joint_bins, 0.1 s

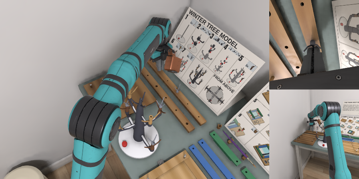R joints 24 24 81 -8 81 127, 780 -358 38, -15 -9 -99, 50 -86 0, 3. Base. Camera 16 -215 925, 58 -1 -81, -2 -100 0

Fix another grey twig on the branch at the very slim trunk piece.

128 127 126 128 131 127 0 128 128 128
